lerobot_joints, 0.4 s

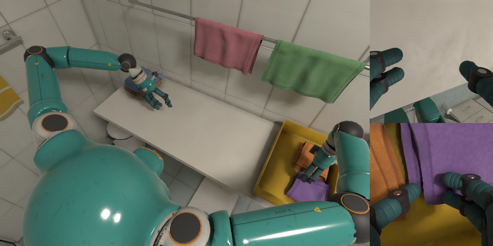R joints 94 74 -93 67 -71 84 14, 516 -450 915, -15 2 -99, -98 9 15, 23, tips 0 -20 145, 12 20 146, -12 20 146. L joints 86 87 -75 119 -68 48 -41, 439 181 976, 15 -54 -83, 5 -83 55, 59, tips 0 39 145, 12 -38 147, -12 -37 147. Torso joints 464. Base. Camera -11 -280 1667, 48 37 -79, 58 -81 -2
{"right_j1.pos": 93.8, "right_j2.pos": 74.2, "right_j3.pos": -92.9, "right_j4.pos": 66.6, "right_j5.pos": -70.8, "right_j6.pos": 83.7, "right_j7.pos": 14.3, "right_grip.pos": 18, "right_thumb_x.pos": 0.0, "right_thumb_y.pos": -20.4, "right_thumb_z.pos": 145.5, "right_index_x.pos": 11.5, "right_index_y.pos": 19.7, "right_index_z.pos": 146.1, "right_middle_x.pos": -11.5, "right_middle_y.pos": 19.7, "right_middle_z.pos": 146.1, "left_j1.pos": 85.7, "left_j2.pos": 87.3, "left_j3.pos": -74.7, "left_j4.pos": 119.2, "left_j5.pos": -67.5, "left_j6.pos": 48.3, "left_j7.pos": -41.4, "left_grip.pos": 47, "left_thumb_x.pos": 0.0, "left_thumb_y.pos": 38.9, "left_thumb_z.pos": 145.4, "left_index_x.pos": 11.5, "left_index_y.pos": -37.7, "left_index_z.pos": 146.5, "left_middle_x.pos": -11.5, "left_middle_y.pos": -37.4, "left_middle_z.pos": 146.5, "t1.pos": 463.9, "forward.pos": 0.0, "left.pos": 0.0, "turn_left.pos": 0.0}

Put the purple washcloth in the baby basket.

{"right_j1.pos": 92.4, "right_j2.pos": 73.7, "right_j3.pos": -92.9, "right_j4.pos": 66.4, "right_j5.pos": -71.0, "right_j6.pos": 82.2, "right_j7.pos": 14.2, "right_grip.pos": 19, "right_thumb_x.pos": 0.0, "right_thumb_y.pos": -20.5, "right_thumb_z.pos": 144.7, "right_index_x.pos": 11.5, "right_index_y.pos": 19.6, "right_index_z.pos": 146.2, "right_middle_x.pos": -11.5, "right_middle_y.pos": 19.6, "right_middle_z.pos": 146.2, "left_j1.pos": 85.7, "left_j2.pos": 87.3, "left_j3.pos": -74.7, "left_j4.pos": 119.2, "left_j5.pos": -67.5, "left_j6.pos": 48.3, "left_j7.pos": -41.4, "left_grip.pos": 48, "left_thumb_x.pos": 0.0, "left_thumb_y.pos": 38.7, "left_thumb_z.pos": 145.4, "left_index_x.pos": 11.5, "left_index_y.pos": -37.5, "left_index_z.pos": 146.6, "left_middle_x.pos": -11.5, "left_middle_y.pos": -37.8, "left_middle_z.pos": 146.6, "t1.pos": 464.0, "forward.pos": -0.1, "left.pos": 0.1, "turn_left.pos": 0.0}
